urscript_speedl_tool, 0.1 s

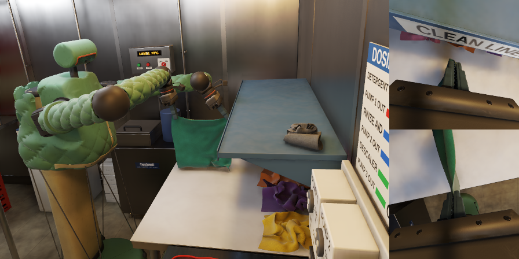R -126 460 1461, 22 97 -5, -21 0 -98, 2. L 118 462 1408, 56 82 -13, -21 0 -98, 3. Base. Camera 1646, -3 34 94, 100 8 0

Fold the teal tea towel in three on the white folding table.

speedl(in_tool([-0.005, 0.074, 0.064, 0.00, 0.00, 0.00]), a=5) # right
rq_move(255) # right
speedl(in_tool([-0.032, 0.074, 0.049, -0.01, -0.07, -0.01]), a=5) # left
rq_move(242) # left
set_base([0.000, 0.000, 0.00])
